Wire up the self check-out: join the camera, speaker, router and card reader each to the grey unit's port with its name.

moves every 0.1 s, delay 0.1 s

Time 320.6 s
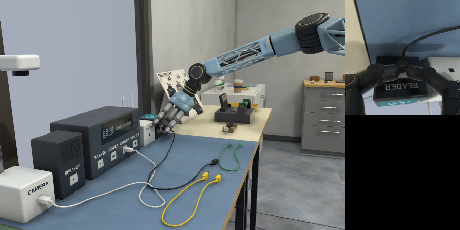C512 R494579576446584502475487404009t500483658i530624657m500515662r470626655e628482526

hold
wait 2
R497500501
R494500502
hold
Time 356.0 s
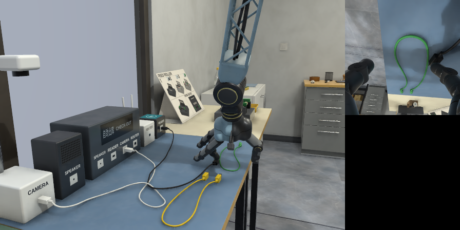C512 R552582485517588544405502531103t500436676i530622659m500562678r470624657e555423394

R501495500m500493501
R500494500m500496501
R499495500m500503500
Rm500505499
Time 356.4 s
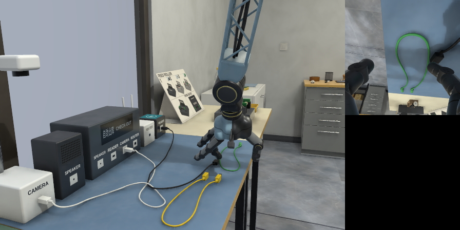C512 R552580484518588543405504531096t500436676i530622659m500556679r470624657e557422394

Rm500505499
hold
Rm500502500
R499500501t500505500i500502498m500496500
R497499501501501501500t500509500m500493500
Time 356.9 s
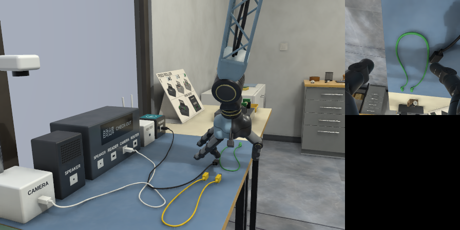C512 R552580484519588543405505531102t500436676i530622659m500561678r470624657e556422394

R494498502502501502500t500511500m500489500
R491498502502502502500t500510500m500489500
R489498502503502502500m500488494
R488499503503502503500t500505500m500488489
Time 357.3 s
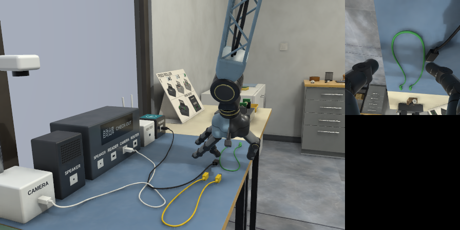C512 R550579485517588545406502533082t500446676i530621660m500551678r470624657e556423392

R487499502503502504500t500506496m500489485
R487499503503502504500t500509491m500490487
R488501503503502503500t500510486m500491492
R488502503503502503500t500511485m500496497
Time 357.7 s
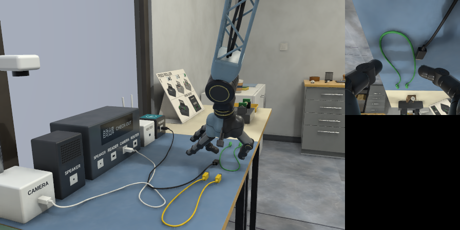C512 R544579486515587548407496536055t500455671i530621660m500534662r470624657e554426388

R488504503503502503500t500510489m500497499
R488506503503502503500t500507495m500497500
R489508502503501503500t500505499
R490508503503501503500t500496506m500497499r500500501
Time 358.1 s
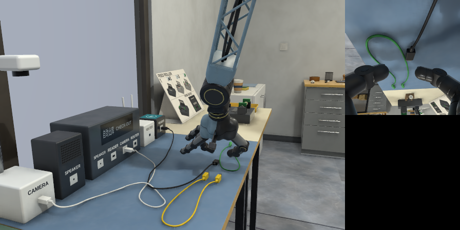C512 R539581487513585551408491539039t500467657i530621660m500529660r470624657e551431385

R491507503502501502500t500499504i500500499m500490497r500495504
R493506501502501502500t500496500i500503497m500499500r500499500
R495504501t500502497r500501499
R499502500
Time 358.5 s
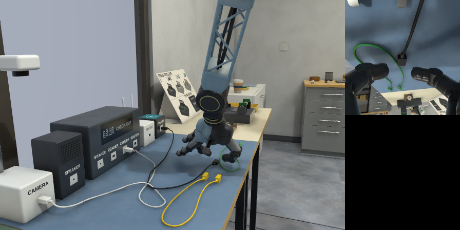C512 R536584488511584553409487540036t500465660i530619662m500524659r470619662e549435383

hold
Rt500503499m500499500
Rt500503500i500505496m500501500r500503497
hold
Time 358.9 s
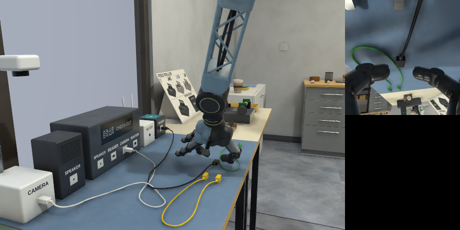C512 R536584488511584553409486540035t500468658i530621660m500527660r470623659e549435383

hold
Rt500503500m500496500r500502498
R500502501500501500500t500505500
R500504501m500495500
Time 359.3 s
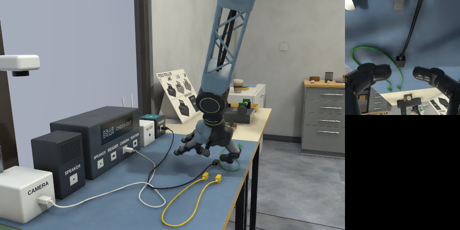C512 R536584488511584553409486540032t500470658i530625657m500526660r470622660e549435383

R500505501t500504500
R501505500t500500499i500499500m500498499
R501505500t500504498i500497503m500492497r500500499
R500505500t500501500i500500499m500500501r500503497
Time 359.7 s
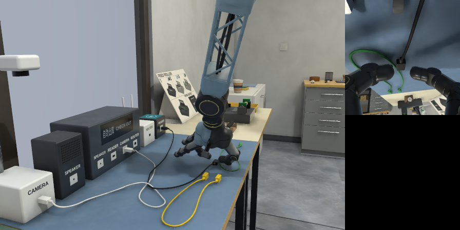C512 R536586489511584553410486540023t500474657i530624658m500521659r470621660e548437383

R500505500t500502499i500499501m500497499r500503497
R500504500t500500501i500500499m500504502r500503497
R500503500i500505496r500503497
Ri500505496r500503497
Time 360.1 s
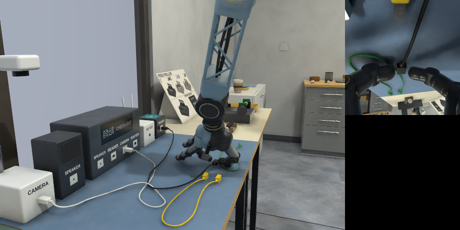C512 R536588489511584553410486540022t500476658i530620661m500520659r470619662e547438384

Rr500503497
Rr500503497
hold
Rr500505496
Rr500506495
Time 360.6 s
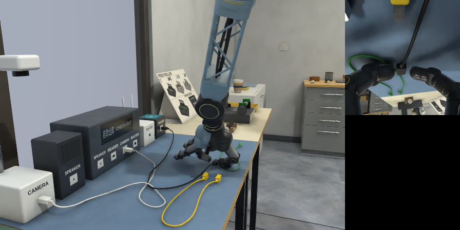C512 R536588489511584553410486540024t500475658i530625657m500522660r470616665e547438384

R500498500
R500497500r500505496
Rr500505496
Rr500505496
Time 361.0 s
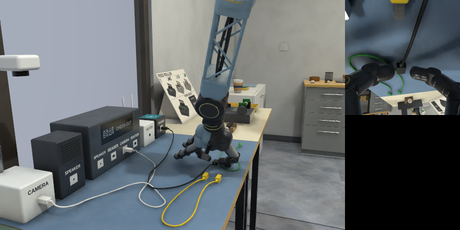C512 R536587489511584553410486540024t500475658i530625657m500522660r470620661e547438384

Rr500503497
hold
Rt500502500m500498500
Rt500501500m500499500
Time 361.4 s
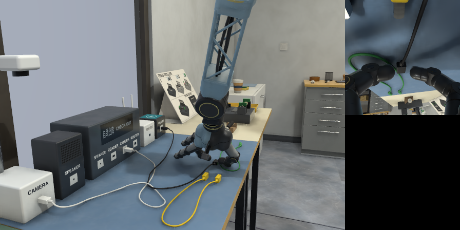C512 R536587489511584553410486540023t500476658i530625657m500522660r470624657e547438384

R501500500t500504498i500498502m500494497r500498502
Rt500501500i500500499m500499500r500501500
Rm500499500
Rt500504498i500498502m500493497r500498502
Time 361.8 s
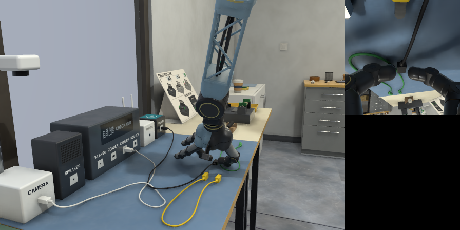C512 R536587489511584553410486540018t500478658i530622660m500519659r470625657e547438384

Rt500501500i500503497m500500501r500499500
Rt500501500i500504496m500499500
Rt500505499i500501499m500494498r500499501
Rt500501501i500503497m500501501r500503497
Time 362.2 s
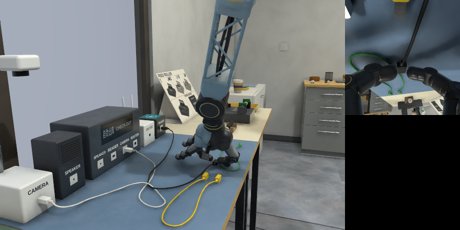C512 R536587489511584553410486540015t500479657i530621661m500517659r470620661e547438384

Ri500503497r500504497
Ri500505496r500505496
Ri500503497
Rt500499500
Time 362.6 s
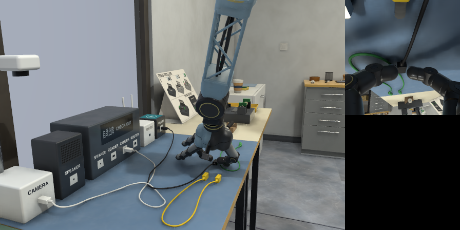C512 R536587489511584553410486540014t500480658i530620661m500518660r470623659e547438384

Ri500505496r500502498
Ri500503497
hold
R500501500i500505496
R500502500i500503497
Rr500503497
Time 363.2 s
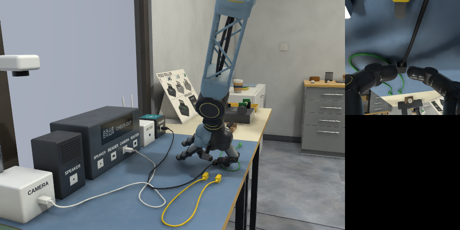C512 R536587489511584553410486540015t500480658i530620661m500518660r470623659e547438384

R500501500i500505496
Ri500505496
Ri500508493
Ri500504496
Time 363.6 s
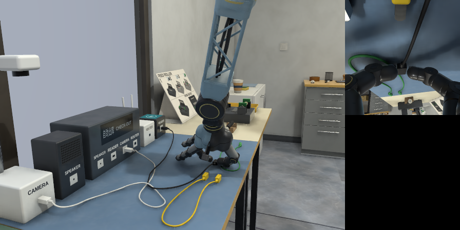C512 R536588489511584553410486540015t500480658i530621660m500518660r470622659e547438384

hold
Rt500502500m500498500r500502498
Rt500505500m500495500
hold
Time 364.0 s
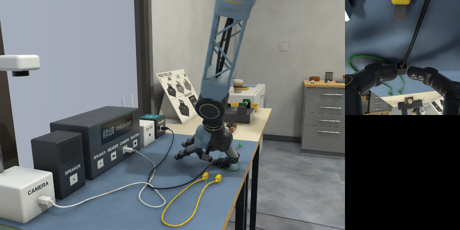C512 R536588489511584553410486540013t500481658i530625657m500517660r470622659e547438384

Rt500504500m500495500
Rt500502499i500499501m500495497
Rt500508495i500494505m500485491r500499500
Rt500513491i500493506m500476484r500496503
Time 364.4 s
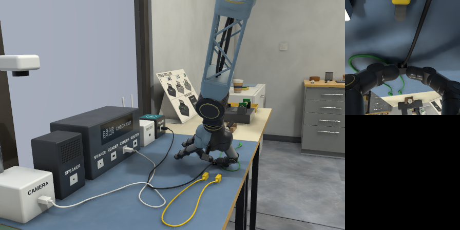C512 R536588489511584553410486540010t500483658i530624657m500515661r470621660e547438384

Rt500515490i500492506m500474482r500493505
Rt500516490i500492506m500473482r500494504
Ri500492506r500496502
Ri500492505
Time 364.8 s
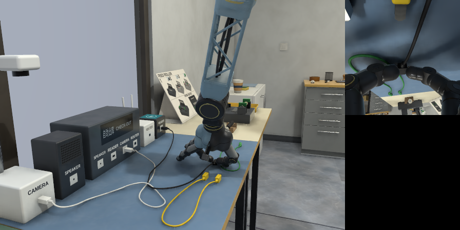C512 R536588489511584553410486540009t500483658i530616664m500515661r470610669e547438384

Ri500492505r500502499
Ri500492505
Ri500492505
Ri500492505
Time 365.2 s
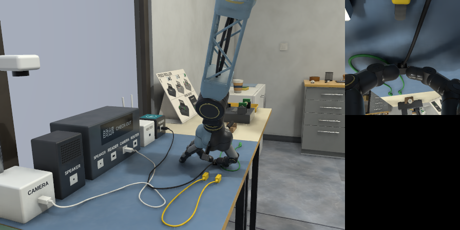C512 R536588489511584553410486540009t500483658i530606670m500515661r470607671e547438384

Ri500492504
Ri500492504
hold
Ri500492504
